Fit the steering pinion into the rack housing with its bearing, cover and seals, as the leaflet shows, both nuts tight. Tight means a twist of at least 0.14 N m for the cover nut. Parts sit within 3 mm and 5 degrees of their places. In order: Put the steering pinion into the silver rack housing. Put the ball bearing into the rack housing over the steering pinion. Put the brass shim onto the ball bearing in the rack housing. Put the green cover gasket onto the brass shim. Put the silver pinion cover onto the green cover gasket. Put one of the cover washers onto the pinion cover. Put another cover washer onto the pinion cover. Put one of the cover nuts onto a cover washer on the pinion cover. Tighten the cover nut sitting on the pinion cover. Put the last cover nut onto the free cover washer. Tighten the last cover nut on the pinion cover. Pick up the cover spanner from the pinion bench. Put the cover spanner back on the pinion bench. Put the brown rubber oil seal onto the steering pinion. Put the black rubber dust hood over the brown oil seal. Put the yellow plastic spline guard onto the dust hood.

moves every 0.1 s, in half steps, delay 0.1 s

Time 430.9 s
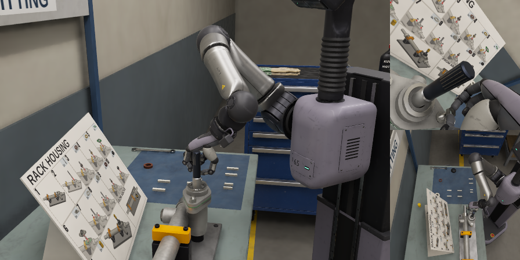C518 R501606477501600501410500544003t515526590i516548591m506537556r492535550e512535536

R504508500510500503500
R502508498
R502508498
hold
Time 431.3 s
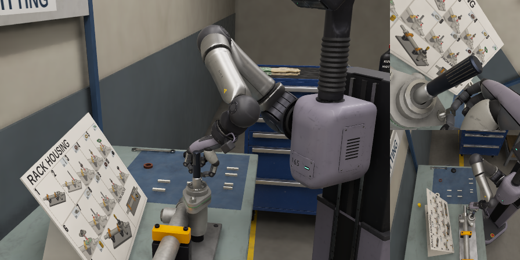C518 R501608478499600506410497544003t515526590i516548591m506537556r492535550e512534533

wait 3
R500500498
R500500496
hold
R502502498
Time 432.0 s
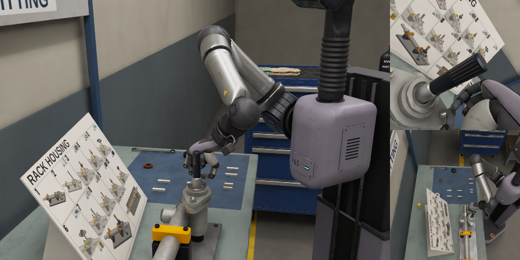C518 R501609477499600506410496544003t515526590i516548591m506537556r492535550e512535533

R502502498
R502504500
hold
R502502500
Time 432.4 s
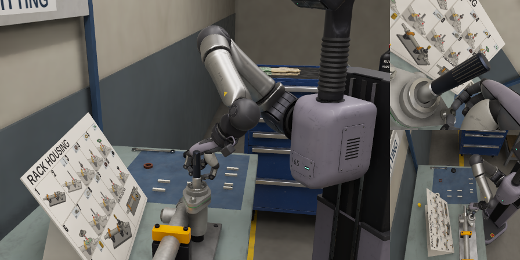C518 R501609477499600506410496544003t515526590i516548591m506537556r492535550e512535532

R502502498
R500504498
hold
R500502500
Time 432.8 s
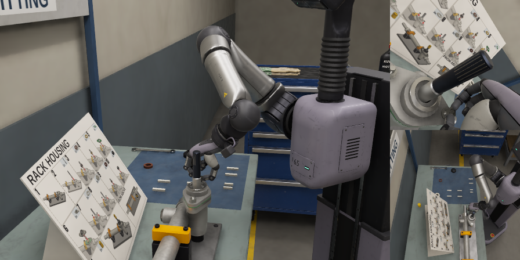C518 R501610477499600506410496544003t515526590i516548591m506537556r492535550e512535532

R502502500
hold
hold
hold
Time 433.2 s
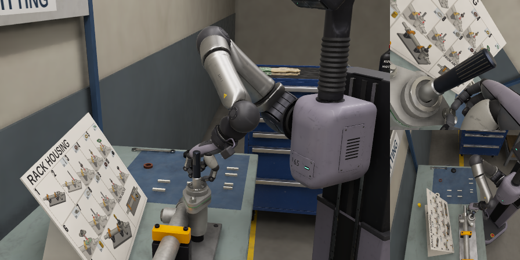C518 R501610477499600506410496544003t515526590i516548592m506537556r492535550e512535532

R502500498498510500500
R502500498496522500500
R504500498494532499500
R504500498494536499500e497504486
R504502498494536499500
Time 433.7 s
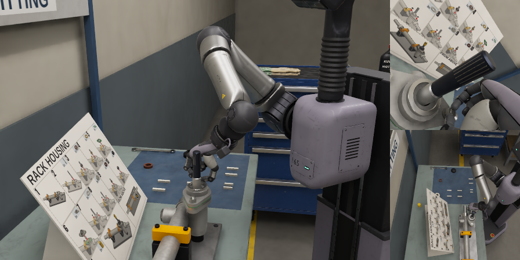C518 R501610477500600504416498554003t515526590i516548592m506537556r492535550e512535531

R502502498494532499500
R502502498496520500500
Ri500497499
Rt500501500i500499500
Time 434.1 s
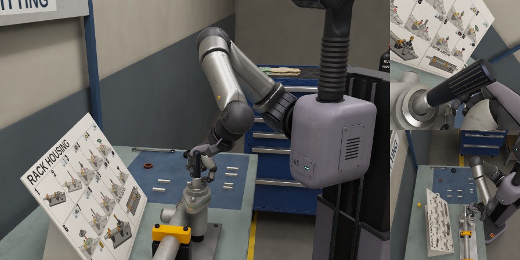C518 R501610478501600500428500569003t515526590i516548591m506537556r492535550e512535529

Rt500499500i500501500
Rt500497500i500502500
Rt500496500i500503500
Rt500495500i500504500
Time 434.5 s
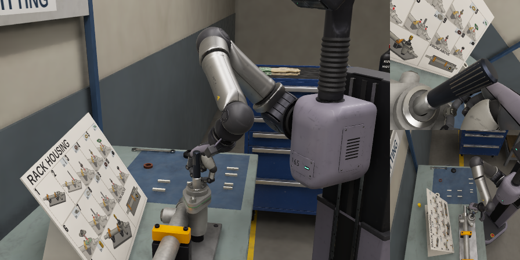C518 R501611477501600500428501570006t515524590i515550592m506537556r492535550e512535529

Rt499496500i499508500m500500503r500499502
Rm500500504r500499504
Rm499500505r500499504
Rt500500501r500499503
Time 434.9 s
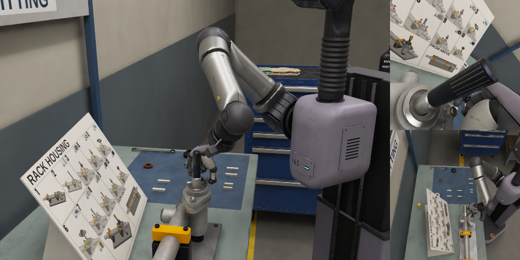C518 R501611477501600500428500570014t514520590i515558592m506537559r492534553e512536529

R502498498500496500500
R500498498500474500500m500500501r500500501
R500500498500446500500e495502536
R500500500500418500500
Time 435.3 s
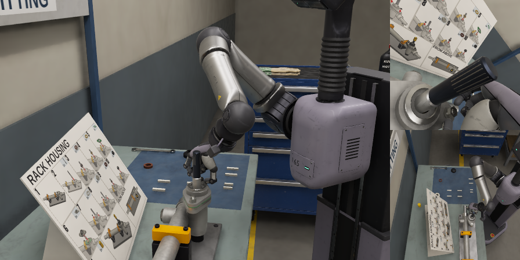C518 R501611477501600500422501563015t514520591i514558592m505537562r492534555e512535529

R500502500500404500500e489514577
R500500500500396500500
R500500500500396500500
R500500500500404502500e491538598
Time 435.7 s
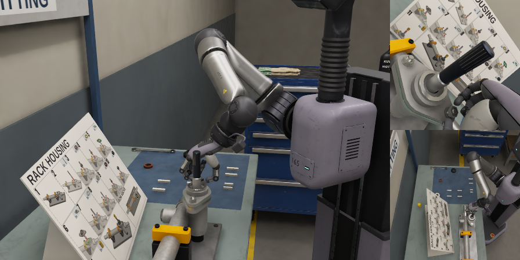C518 R501611477501600501400501508015t514520591i514558592m505537562r492534555e510537542

R500500498500418502500
R500500498500446500500
hold
hold
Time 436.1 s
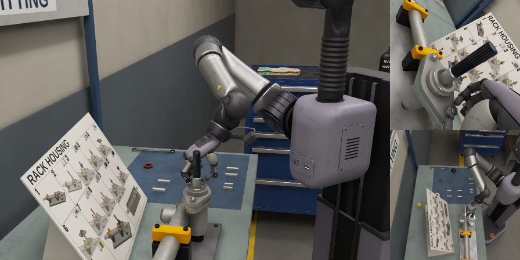C518 R502611477500600501407500463015t514520591i514558592m505537562r492534555e509543557

hold
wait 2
Rt500505500i500495500
hold
Ri500495500
